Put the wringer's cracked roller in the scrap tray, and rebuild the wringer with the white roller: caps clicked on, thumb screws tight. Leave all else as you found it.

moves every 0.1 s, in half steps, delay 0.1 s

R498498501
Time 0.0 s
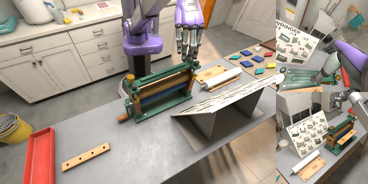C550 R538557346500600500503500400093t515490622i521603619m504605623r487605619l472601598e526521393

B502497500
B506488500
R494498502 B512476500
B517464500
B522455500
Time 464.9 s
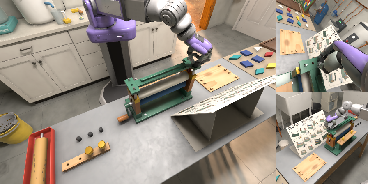C550 R558586363507600502594494466009t514535621i523558622m505560623r492529564l483531557e511540387

hold
Rt502527487
hold
Rt501524489i498491497m496485493r500500498
R497506503t500518494i499494499m496488495
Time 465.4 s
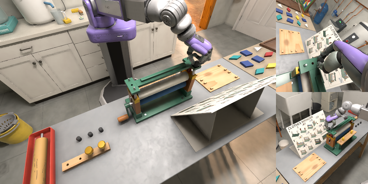C550 R558586362507600502594494466009t515534621i523558622m508560623r492529564l483531557e511540387

R498504501t500514495i500496499m498490496
R498502501t501510497i500498500m500491497
R498500501t501508498i500499500m500492497
R498498501t500507498i499500500m499493497
R498496501t500506498i500501500r499501499l500500501
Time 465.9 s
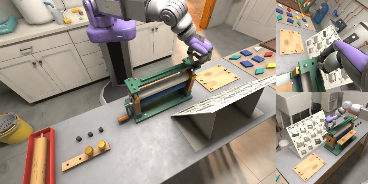C550 R558586362507600502594494466011t514533622i524558622m506561623r492529564l483530557e512540387

R496494501m500494498r499501500l501500503
Rt501505499m500495498r499501502
R496492501r500500502l501501504
R496492501m500495498r500500502l500501504
Rr500500502
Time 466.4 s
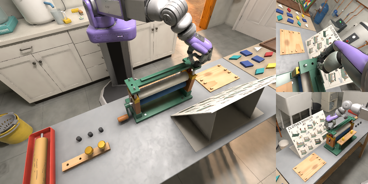C550 R558585362507600502594495466013t515533622i524560622m506561623r492529567l483531560e511539387

Rt500504499l501500503
Rr499500501l501500503
hold
Rt500503499m500496499
Rt500501500m500499500r500500499l501500500
R498498501t500499500i500501500m500500499l500500499
Rm500500499
Ri500501500m500501499
Rt500499500i500502500m500501500
Rt500497500i500503501m500503500
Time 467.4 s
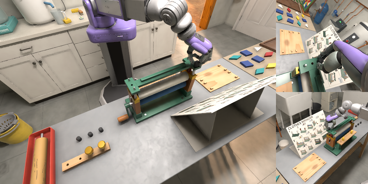C550 R558585362507600502594494466016t515531623i524561623m506564623r492529570l482531562e511539387

Rt500494500i500507501m500506500r500500502l500501502
Rt500492499i500509500m500508499r500501503l500501504
Rt500491500i500510500m500509500l500501504
Rt500493500i500508500m500507500r500501503
Rt500496500i500505499r500501503l500501502
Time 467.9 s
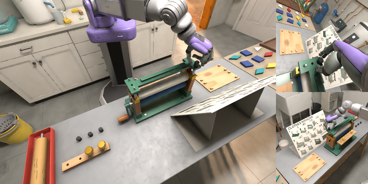C550 R558585362507600502594494466038t515521622i524574624m507575623r492530574l482532566e511539387

Rr500501503l500501502
Rr499500503l500500504
R498492501l500500504
R498482501r500500501l500500502
R497468499l500500501
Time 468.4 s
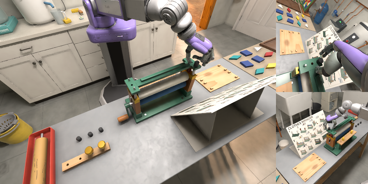C550 R558584362507600502594494466042t515519622i524576623m507576623r491531578l482532570e511539387

R494450500
R474446495500502500500
R443458485498506501500
R417478474499510503500
R404490466500512504500
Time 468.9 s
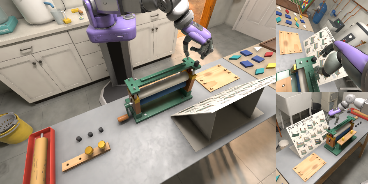C550 R551574360506600501593494463042t515519622i524576623m507576623r492531578l482532570e507531386

R401496461501512504500
R401498459500514504500
R401496461500514504500
R403492464500512504500
R401490465500512504500
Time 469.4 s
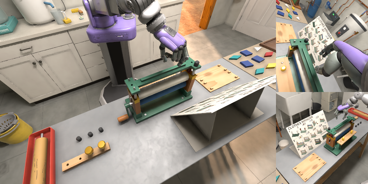C550 R526573350504600501588497453042t515519622i524576623m507576623r492531578l482532570e488529382

R401492465500512504500
R401496465500514504500
R402500462500514504500
R403504460499514503500
R404506455499514503500
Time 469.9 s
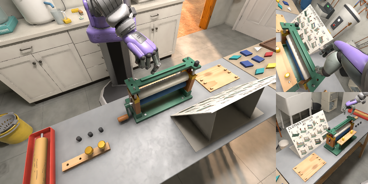C550 R501572340501600500582499443042t515519622i524576623m507576623r492531578l482532570e469528377

R404508455499514503500
R400512457499514503500
R401514459500514500500
R400514457500516500500
R404520457498516501500
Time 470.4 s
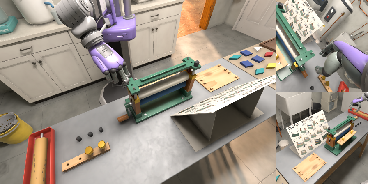C550 R476576328501600500574500433042t515519622i524576623m507576623r492531578l482532570e451530369

R410532461499514503500
R421548468499510503500
R434566474500506500500
R445580478500506500500
R452588480
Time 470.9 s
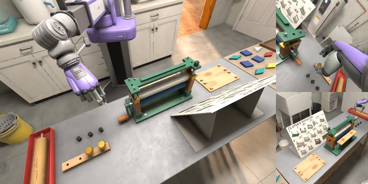C550 R456588319501600500567500426042t515519622i524576623m507576623r492531578l482532570e435539363

R456590480499504503500
R461588483498504501500
R467582487498504501500
R475570490
R482560492
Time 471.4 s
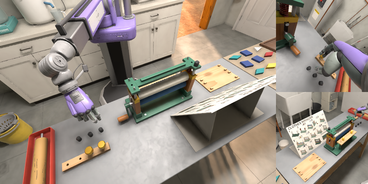C550 R446611314500600500565500424042t515519622i524576623m507576623r492531578l482532570e426558358

R489554494
R493550498
R494548502
R497548503
R497550503
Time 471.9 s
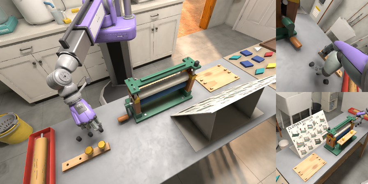C550 R443625313500600500565500424042t515519622i524576623m507576623r492531578l482532570e424570357

R500548504
R497542503
R497534503
R499528503
R501524502
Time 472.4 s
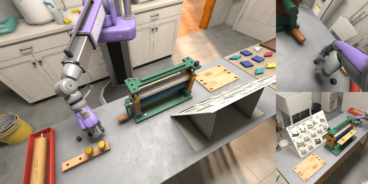C550 R443636314500600500565500424042t515519622i524576623m507576623r492531578l482532570e424580357

R500522500
R498514501
R498506501
hold
hold
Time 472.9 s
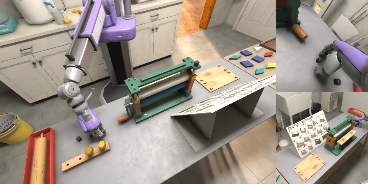C550 R443641314500600500565500424042t515519622i524576623m507576623r492531578l482532570e424585357

hold
Rt500504500i500498500m500496500
Rt500506500i500496500m500494500
Ri500496500m500494500
Rt500505500i500496500m500494500
Rt500504500i500496500m500494500
Rt500505500i500496500m500494500
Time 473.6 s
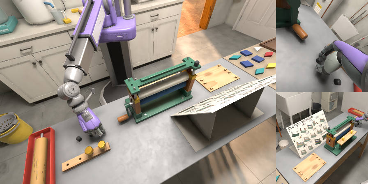C550 R443641314500600500565500424030t515525622i524572623m506569623r492531578l482532570e424585357

Rt500505500i500496500m500494500
Rt500505500i500496500m500494500
Rt500505500i500496500m500494500
Rt500505500i500496500m500494500
Rt500500499i500496500m500499500
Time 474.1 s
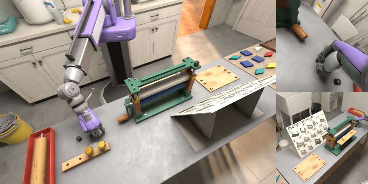C550 R443641314500600500565500424016t515532623i524565623m507560624r492531578l482532570e424585357

Ri500496499m500500499
Rt500503499i499500500m500496499
Rt501511497i499499500m499493498r500500499l501500500
Rt502516495i499496499m499491497r500499496l502499496
Rt501515495i499494498
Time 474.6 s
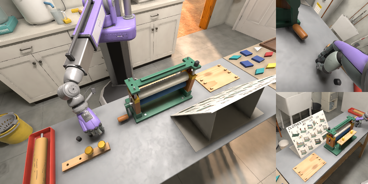C550 R443641314500600500565500424013t515532622i523563623m506558624r492531578l482532570e424585357

Ri499493498r500499496l502499496
Rm500492496r500499496l502500496
Rm500491496r500499496l501499496
R501492502r500499496l501499496
R501482502t500514495r500499496l500500497
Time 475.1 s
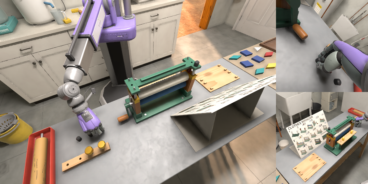C550 R443641314500600500565500424011t516534622i523563623m506557623r492530572l484531563e424585357

R501468502i499493499r500499496l500500497
R501454502t500515495r500499496
R501440504500498500500i499492498r500499496l500501498
R507424506500496500500r500500496
R511410506500494500500t500516494m499491496l500501499
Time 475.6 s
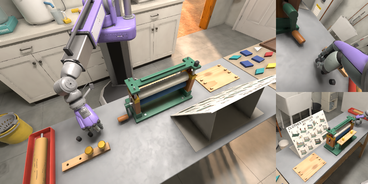C550 R444632314500600500565500424011t516534622i524562623m507557624r492528567l483530558e424577357

R513398506500494500500t500517493i499491498m499490495
R513392506502494499500r500501498
R515388507502492499500
R516392509499492498500t502516494i498489497m499493497
R515394511499492498500
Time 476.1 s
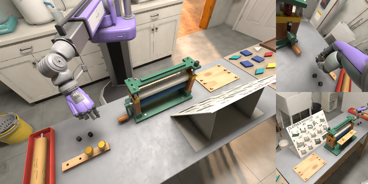C550 R447606315500600500569500428008t514535621i525563623m506555622r492529564l483531557e427556358

R519402516500492500500
R533410519502492499500
R554422524502492499500
R577436533500490500500i497488497m501496498
R589448541500490500500
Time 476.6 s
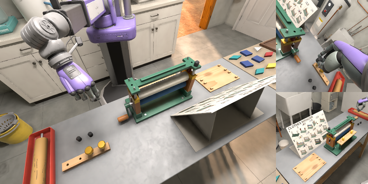C550 R455582319500600500574500433007t514536621i525563623m505553622r492529564l483531557e432535360

R590458545499490498500
R588468546501490497500
R585482549501490497500
R586490553500488500500
R587498554500488500500
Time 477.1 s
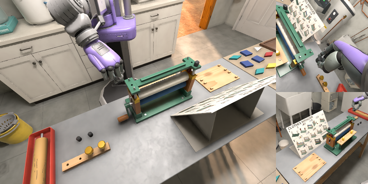C550 R478573330500600500580500440007t515536621i525563623m506554622r492529564l483531557e450528369

R587500554501488497500
R587502554501488497500
R588500556501488497500t503515494m499497498
R588500556500488500500
R585498555500488500500
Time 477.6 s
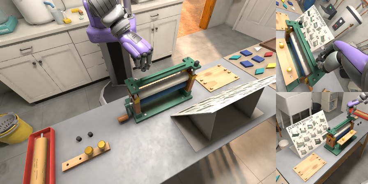C550 R501573344500600500586500449007t515536621i525563623m506554622r492529564l483531557e468528379

R587496554501488497500
R589496554501488497500i497486496m500497499
R588498552499488498500
R586498553499488498500
R585500555501488497500
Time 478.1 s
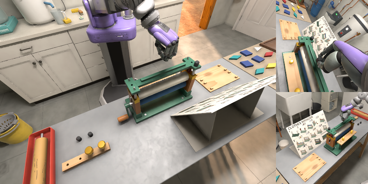C550 R525573358499600500591500458007t515536621i524563623m506554622r492529564l483531557e486528388

R583502556502490499500
R578504552500490500500
R568506543m501498499
R559510535
R544516526501500497500
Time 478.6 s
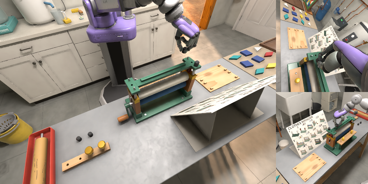C550 R546574371499600500594501466007t515536621i524563623m506553622r492529564l483531557e503529397

R523520515
R507522506t502514495m500499500
R499520503
R499512503
R498504501
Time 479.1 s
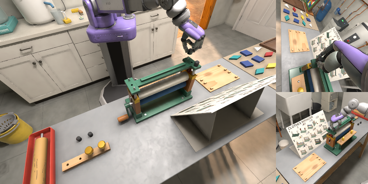C550 R552579375500600500594500466007t515536621i524563623m506554622r492529564l483531557e508533399

hold
hold
hold
R496498501499500498500
hold
R496498500499500496500
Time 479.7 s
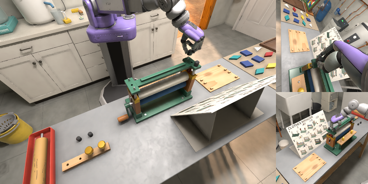C550 R552580375501600500594499466007t515536621i524563623m506554622r492529564l483531557e508534400

R495498498498500494500
R492500497497500493500
R492502497499500492500
R493502498499500492500
R493502498497500493500
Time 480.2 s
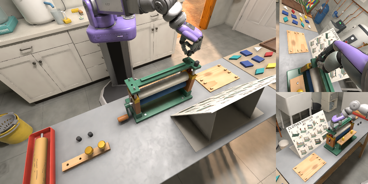C550 R551581374506600499594494466007t515536621i524563623m506554622r492529564l483531557e505536400

R495500498498500494500
R495500498499500496500
R496500500
R496502501499500498500
R496504501
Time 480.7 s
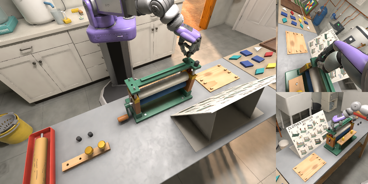C550 R551581374510599497594490466007t515536621i524563623m506554622r492529564l483531557e502538400

R496506501
R496506501
R498506501
hold
hold
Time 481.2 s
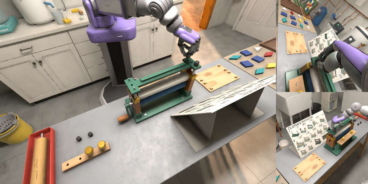C550 R551582374510599497593489466007t515536621i524563623m506554622r492529564l483531557e502539400

R499500503
R499496503
R498494501
R498492501
R500492500499500503500
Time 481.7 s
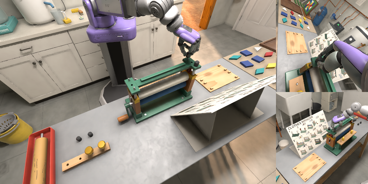C550 R551582374510599497593489466007t515536621i524563623m506554622r492529564l483531557e502538400

R503494501496500506500
R501496502496500506500
hold
R498498501
hold
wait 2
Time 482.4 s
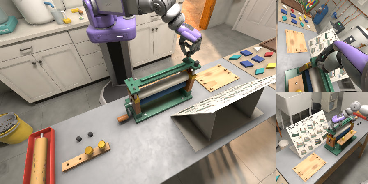C550 R551581374507600495594492466007t515536621i524563623m506554622r492529564l483531557e504537401

R498500501502500499500
R500504500504500499500
R500506500
R500506500
R498506501
R498506501m499500500
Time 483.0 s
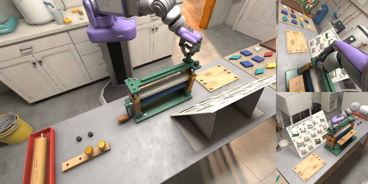C550 R552583374507600497594492466007t515536621i524563623m506554622r492529564l483531557e504538400

hold
hold
hold
R498502501t504513496i498487497m501499500
R498506501t504514495
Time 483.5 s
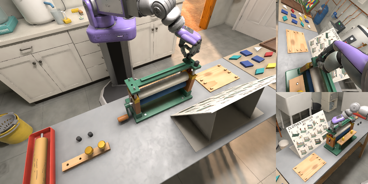C550 R552584374507600497594492466007t514536621i524563623m505554622r492529564l483531557e504539400

R498508501t504516494i497485496m501498499
R499506503t504517494m500497500
R499506503
R499506503
R498506501t504521492i498485496m500498499
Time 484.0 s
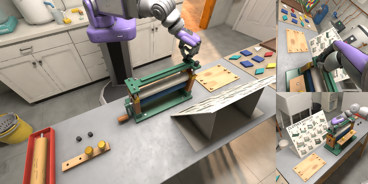C550 R552585374507600497594492466007t514535622i523562623m506552623r492529564l483531557e504540400

R498508501t505523490i498483495m500497498
R498508501t505526488i497482494m500496497
R498508501t505525489i497482494m500496498
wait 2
Rt504518493i497486496m500499500
R499504503t504514495i498489497m499500500
R499502503t503511497i498491498m500501500
R500500500t503509497i499493498
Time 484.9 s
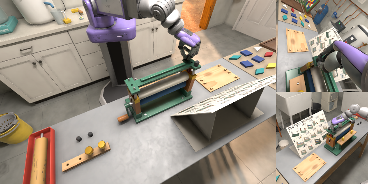C550 R551586374507600497594492466006t514536622i524562623m506553623r492529564l483531557e504541400

R500498500t503508498i499494499
R498496501t502507498i499495499m500501501l501500501
R499494503t502507498r499500500l501500503
R499494503t502506498i499496499r499500501l501500504
R499492503r499500502l500500504
Rr500501502l500500504
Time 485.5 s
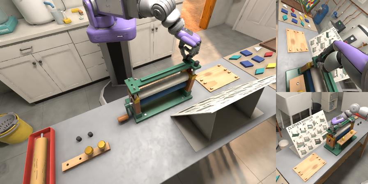C550 R552585374507600497594492466008t515534622i524562623m506554623r492529566l483531559e504540400

R498492501t502506498i499496499r500501502l501500504
hold
Rr500500501l501500503
Ri499497499
Rt501505499
R499496503t500502500i500499500l500500499
R497500503t500499500i500499500
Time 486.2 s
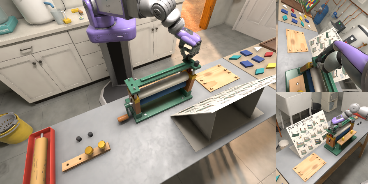C550 R552585374507600497594492466010t515533623i524563623m506554624r492530571l483531563e504540400

Ri500501500m500501500
hold
Rt500499500i500501500m500502500
Rt500497500i500503500m500504500
Rt500494500i500507500m500510500r500500502l500500502
Rt501492500i500508500m500518499r500501503l500501506
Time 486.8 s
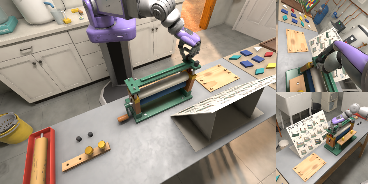C550 R551585374507600497594492466016t514530623i524566623m506558623r492530570l483531562e504540400

Rt501491499i500509499m500519498r500500504
Rt500491499i500508499m500512499r499501503l500501506
Rt500495499i500505499m500504500r499501503l500501502
Rt500498500i500501500r499501503l500501502
R498496501i500499500l500501502
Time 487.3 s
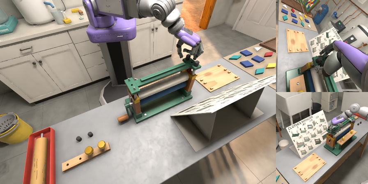C550 R551585374507600497594492466043t515519622i524578623m506577622r491531577l482532568e504540400

R498488501i500498500m500499500r500500501
R498478501
R495458498l500500501
R489442494
R464450479500504500500
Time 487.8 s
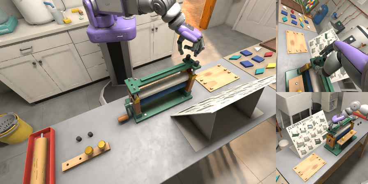C550 R551579374507600497594492466042t515519622i524576623m506576623r491531578l482532570e504537400

R440472461501508502500
R421490449503512503500
R415494447503512503500
R414494447501512504500
R415494447500514504500
